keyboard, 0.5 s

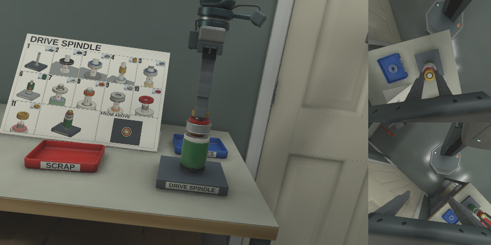R 472 -71 709, 0 100 0, -81 0 -59, 128. L 53 127 600, 0 100 0, -9 0 -100, 34. Base. Camera 1173, 3 26 97, 99 -13 0

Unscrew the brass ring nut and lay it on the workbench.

L> q61 x10
